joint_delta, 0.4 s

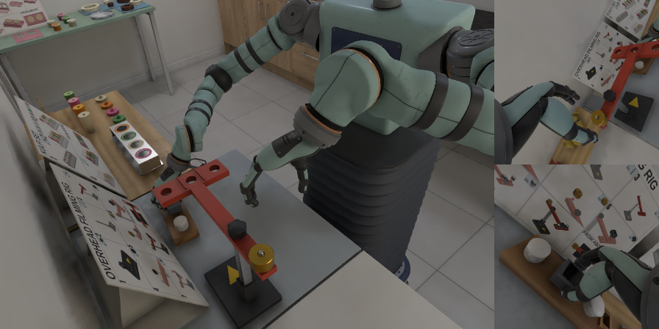R joints 41 45 -45 89 49 -79 83, 562 -254 61, 0 0 -100, 98 -21 0, 36, tips 13 14 104, 20 62 105, 6 63 105. L joints 82 64 -51 99 107 -88 51, 539 170 383, 0 0 -100, -87 48 0, 64, tips 13 -1 104, 20 -78 106, 5 -78 105. Torso joints 305. Base. Camera 796 450 761, -45 -62 -64, -76 65 -9

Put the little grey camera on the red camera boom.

R511513516529535454514485t500514498i499492499m499492498 L500500500500500500500501t500500500i500500500m500500500 B500500500
